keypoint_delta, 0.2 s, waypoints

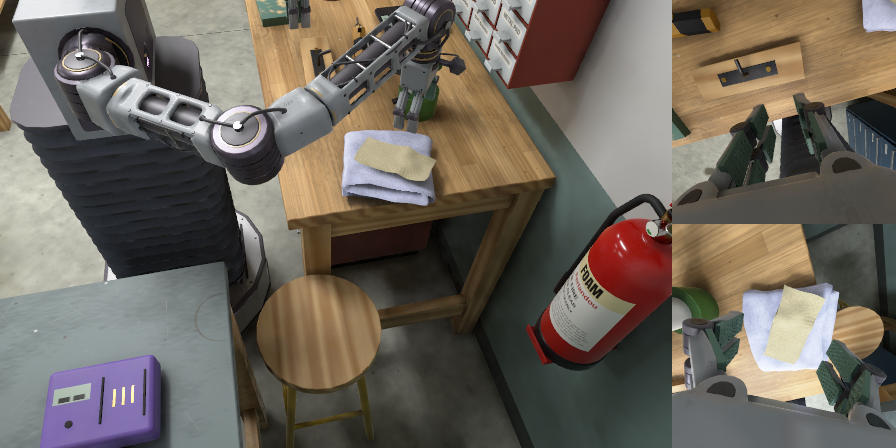R 176 700 853, 3 100 6, -43 7 -90, 100. L -89 651 1149, -1 100 0, 21 1 -98, 36. Camera 1798, 1 79 61, 100 -1 0

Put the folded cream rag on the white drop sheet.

done
